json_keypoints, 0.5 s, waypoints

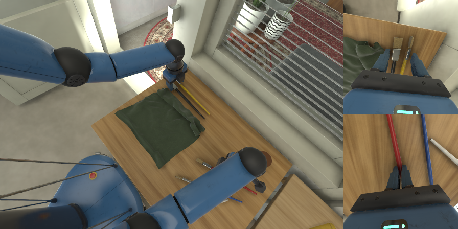R 539 -296 16, 1 0 -100, -94 -34 -1, 11. L 666 112 23, 19 0 -98, 98 0 19, 58. Base. Camera 293 -200 679, 35 27 -90, 76 -65 9
{"right": {"points": [538.6, -296.4, 135.9, 554.1, -291.1, 16.0, 524.8, -301.7, 15.8]}, "left": {"points": [643.3, 112.2, 140.6, 704.3, 112.6, 30.2, 628.0, 112.3, 15.4]}, "base": [0.0, 0.0, 0.000]}

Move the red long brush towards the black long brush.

{"right": {"points": [539.0, -296.6, 136.1, 549.3, -293.3, 16.1, 530.5, -300.0, 16.0]}, "left": {"points": [643.9, 111.9, 139.7, 704.6, 112.4, 29.2, 628.4, 112.0, 14.5]}, "base": [0.0, 0.3, 0.000]}
